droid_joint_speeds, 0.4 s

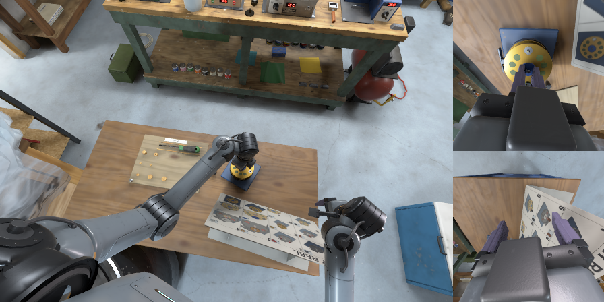R joints 1 16 -19 113 40 -114 40, 401 -245 198, 0 0 -100, -86 -51 0, 94. L joints 14 -4 -11 76 -42 -92 -50, 476 94 95, -1 0 -100, -97 22 1, 17. Torso joints 654. Base. Camera 210 27 912, 33 18 -93, 47 -88 0

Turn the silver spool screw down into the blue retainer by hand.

[0.00, 0.00, 0.00, 0.00, 0.00, 0.00, 0.00, 0.00, -0.09, 0.00, -0.15, 0.12, 0.92, -0.02, 1.16, 0.82, 0.000, 0.000, 0.000, 0.000]
